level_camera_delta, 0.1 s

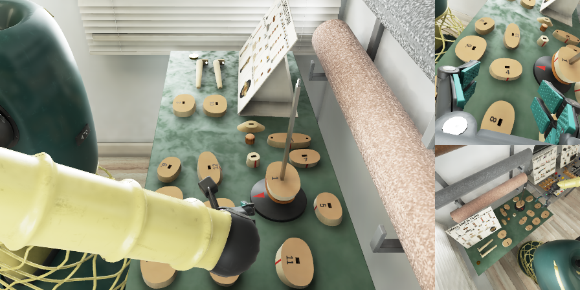R 5 578 443, -5 69 72, 100 -1 7, 91. Base. Camera 698, 0 66 75, 100 -1 0

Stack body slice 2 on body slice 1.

R447510487499496501500 B500500500
